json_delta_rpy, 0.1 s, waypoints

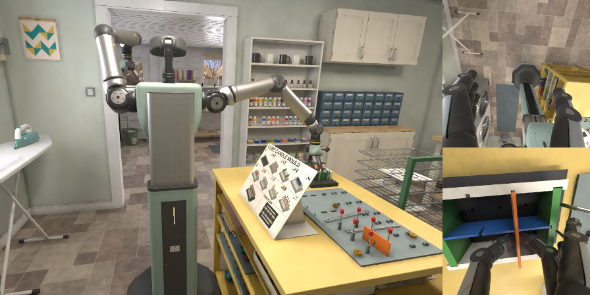R 3 -824 913, -9 3 -100, -100 1 9, 0, tips 0 -9 144, 23 89 140, 0 8 146, -23 82 144. L 509 227 1363, 0 0 -100, 0 -100 0, 126, tips 0 76 145, 23 -74 147, 0 -74 147, -23 -74 147. Base. Camera -1301 58 1432, 94 -23 -26, -23 -97 3

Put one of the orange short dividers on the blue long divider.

{"right": {"position": {"x": 0.1, "y": 0.1, "z": 0.8}, "rotation": {"roll": -0.1, "pitch": 0.0, "yaw": -0.1}, "grip": 0.01, "thumb": {"thumb_x": 0.0, "thumb_y": 9.5, "thumb_z": -4.2}, "index": {"index_x": 0.0, "index_y": 0.4, "index_z": -0.1}, "middle": {"middle_x": 0.0, "middle_y": -15.5, "middle_z": -7.6}, "ring": {"ring_x": 0.0, "ring_y": -0.3, "ring_z": 0.2}}, "left": {"position": {"x": 0.1, "y": 0.2, "z": -0.3}, "rotation": {"roll": -0.1, "pitch": -0.1, "yaw": 0.0}}, "base": {"forward": -0.2, "left": -0.5, "turn_left": 0.0}}
